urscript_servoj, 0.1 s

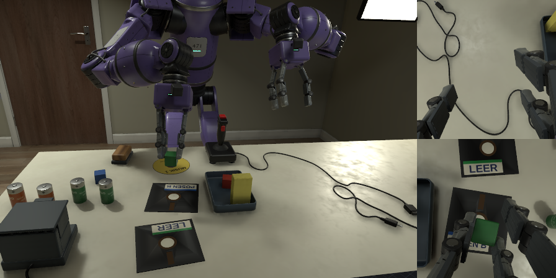R joints 74 43 -35 94 -143 94 58, 710 -134 133, 42 -9 -90, -19 -98 1, 28. L joints 72 69 -32 119 -122 94 64, 614 222 232, 44 6 -90, 13 -99 -1, 80. Torso joints 411. Camera 1379 -150 450, -91 15 -39, 15 99 3
servoj([1.2997, 0.7486, -0.6169, 1.6396, -2.4911, 1.6370, 1.0076]) # right
rq_move(198) # right
servoj([1.2485, 1.2117, -0.5566, 2.0808, -2.1259, 1.6477, 1.1120]) # left
rq_move(96) # left
set_torso([0.411])

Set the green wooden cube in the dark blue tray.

servoj([1.3432, 0.6625, -0.6690, 1.5747, -2.5145, 1.6063, 0.9947]) # right
rq_move(214) # right
servoj([1.2473, 1.2126, -0.5552, 2.0810, -2.1245, 1.6460, 1.1112]) # left
